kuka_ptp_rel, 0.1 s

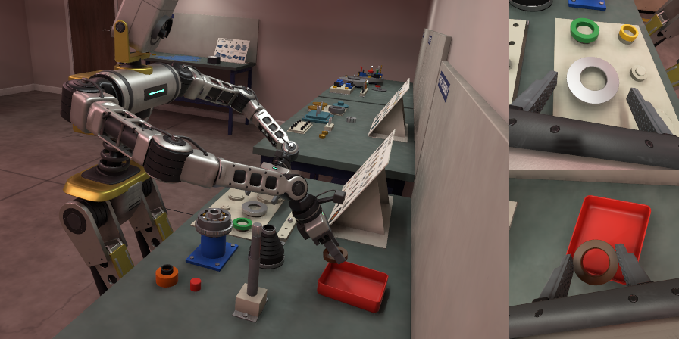R joints 77 20 -97 59 -114 39 31, 674 -95 97, 58 22 -78, 35 -94 -1, 58. L joints 58 61 -90 83 -41 66 -110, 376 215 55, -22 -79 -57, -96 26 0, 96. Torso joints 412. Base. Camera 745 -1009 632, -29 89 -35, 94 33 7

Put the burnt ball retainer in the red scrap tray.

R: PTP_REL {A1 -1.09, A2 -2.65, A3 -0.13, A4 -4.26, A5 -2.60, A6 -0.56, A7 4.32}
R: GRIP(47.8)
